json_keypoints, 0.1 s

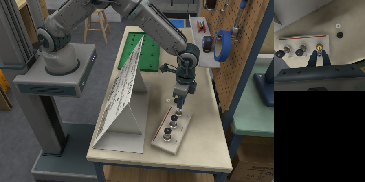R 616 -199 911, 0 0 -100, 36 93 0, 17. Base. Camera 504 -848 1546, -8 74 -66, 100 9 -1
{"arm": {"points": [615.5, -198.2, 1031.2, 608.8, -216.1, 911.3, 622.4, -181.3, 911.1]}, "base": [0.0, 0.0, 0.000]}

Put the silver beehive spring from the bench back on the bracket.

{"arm": {"points": [614.8, -197.5, 1029.7, 609.8, -211.1, 909.8, 620.2, -184.5, 909.7]}}
